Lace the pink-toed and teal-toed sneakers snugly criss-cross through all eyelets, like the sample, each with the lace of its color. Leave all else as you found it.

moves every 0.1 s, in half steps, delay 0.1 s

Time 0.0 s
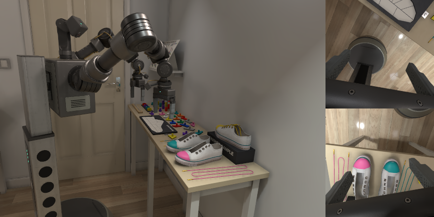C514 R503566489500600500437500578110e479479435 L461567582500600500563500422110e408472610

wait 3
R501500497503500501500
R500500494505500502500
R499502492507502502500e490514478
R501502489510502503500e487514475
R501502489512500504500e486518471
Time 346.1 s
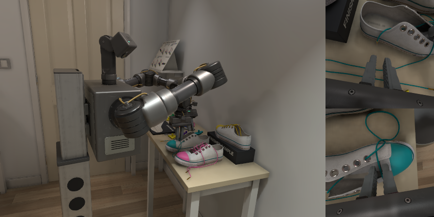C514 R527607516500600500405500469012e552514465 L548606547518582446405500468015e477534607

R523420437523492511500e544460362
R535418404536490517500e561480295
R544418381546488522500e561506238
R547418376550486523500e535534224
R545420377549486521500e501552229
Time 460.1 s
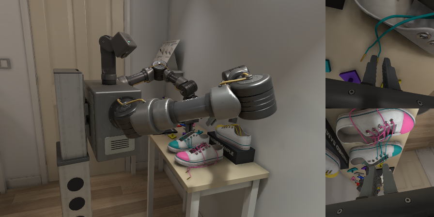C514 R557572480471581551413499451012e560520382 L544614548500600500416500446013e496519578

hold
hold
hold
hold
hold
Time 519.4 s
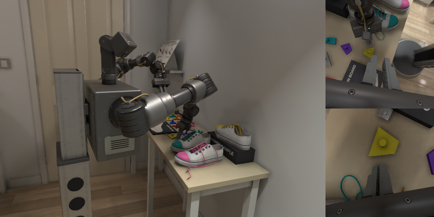C514 R528622552471594518553500585007e547529479 L506561570527582449412500452013e427518623

hold
R502496499
R502486499
R504472499497504497500
R519462494489518491500
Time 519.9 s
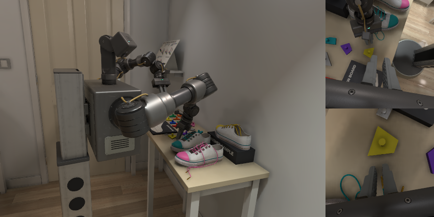C514 R528621552471594518553500585012e546528479 L507561570527582449412500452013e427518623

R540460488478534484500
R566470482469554477500
R576484481466566469500
R568494483473558471500
R547496488482540477500e470508529
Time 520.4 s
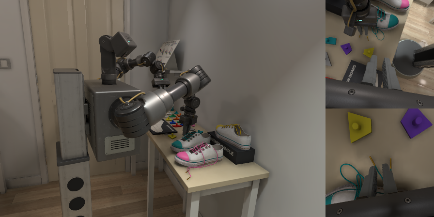C514 R541614548492600505581504559012e540521484 L506561570527582449412500452013e427518623

R525498492491522486500e488512515
R509500495
hold
hold
hold
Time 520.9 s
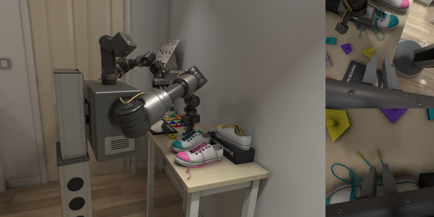C514 R546613547500600500588500547012e536522487 L507561570527582449412500452013e427518623

hold
R503524501500496500500
R506548504500492500500
R506554504501492502500e508546510
R505540502e508538506
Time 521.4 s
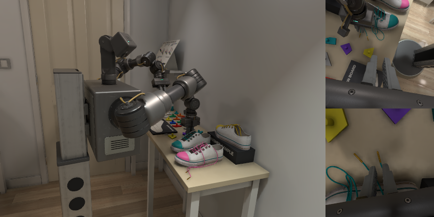C514 R546619547500600500587500550012e536525488 L506561570527582449412500452013e427518623

R502522499e507524502
R499510498e503512501
R499504498
hold
hold
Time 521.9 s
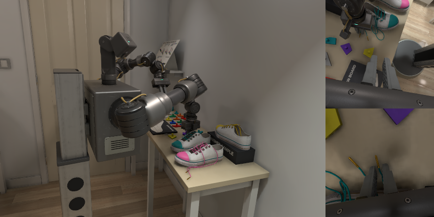C514 R547623548500600500586500551012e537531489 L506561570527582449412500452013e427518623

hold
R499504498498500501487
hold
hold
R499504498500500500500 L500500500
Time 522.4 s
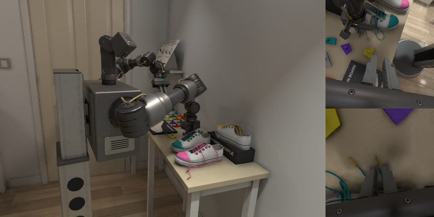C514 R547623548500600500586500551005e537531489 L506561570527582449412500452013e427518623

hold
hold
R497500499
R497492499
R498482501
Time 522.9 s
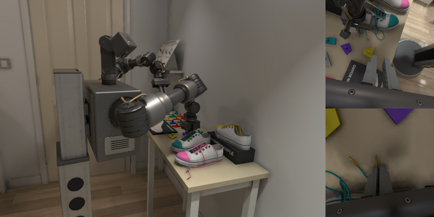C514 R546623547500600500586500551002e537531489 L506561570527582449412500452013e427518623

R500472500
R500476500
R499486498
hold
hold
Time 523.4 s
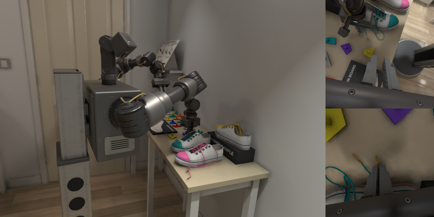C514 R546619547500600500586500551002e537528488 L506561570527582449412500452013e427518623

hold
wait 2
R502484499
R503466497 L502502499
R507430489502500495500 L515508493500502500500
R509402478505500490500 L533520486500504500500
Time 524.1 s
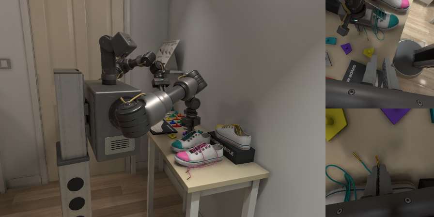C514 R547616547500600500586500551002e537526488 L507561570527582449412500452013e427518623

R517380463511500488500 L564538476500508500500
R520376447513502489500 L586552467499512498500
R520382421519502500500 L580550468499510498500
R515394400526502514500 L558536478499506498500
R511404382530500526500 L528516490
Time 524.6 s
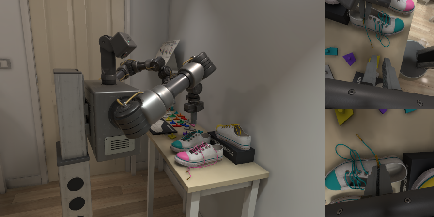C514 R550589537508599509586489549002e543505470 L521570565524581447409500459013e443520620

R507408373532500531500
R507414373532500533500
R507416377532500531500
R509412385529498530500 L500500500
R514404392529498528500e495520331
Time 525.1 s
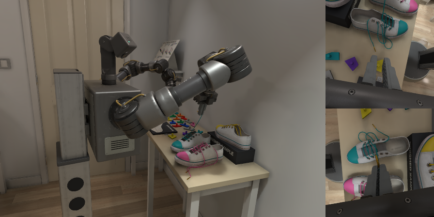C514 R553567508486593535588495547002e559502420 L524572563524581447409500459013e446521620

R521392402530498526500
R527380413532500521500
R529374418532500519500
R530372420532500519500
R529378425529500518500
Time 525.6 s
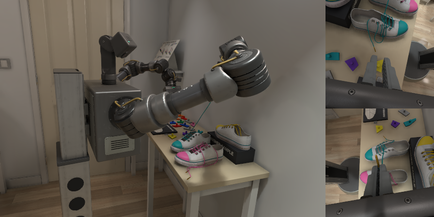C514 R558541485470576557588500547002e555506386 L525572563524581447409500459013e447521620

R527388432527500516500
R523410444521500512500
R516434459516500509500
R511458475510500505500
R506476487
